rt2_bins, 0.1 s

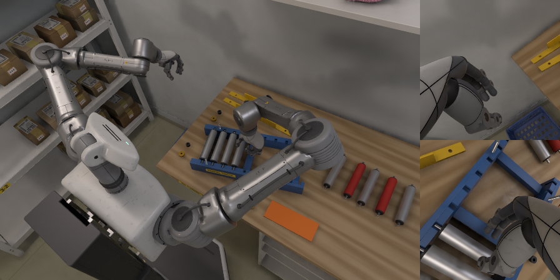R 517 -113 94, -17 50 -85, 28 -80 -53, 41, tips 14 22 134, 25 79 136, 7 79 136, -11 44 71. L 621 324 221, 0 0 -100, -100 0 0, 30, tips 15 -27 134, 26 -74 135, 7 -74 135, -11 -43 71. Base. Camera -41 -505 1103, 41 43 -80, 59 -80 -12

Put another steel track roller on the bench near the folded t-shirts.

0 128 128 127 128 128 128 154 128 128 128 128 128 128 128 128 128 128 128 128 128 128 128 128 128 128 179 128 128 128 128 128 128 128 128 128 128 128 128 128 128 128
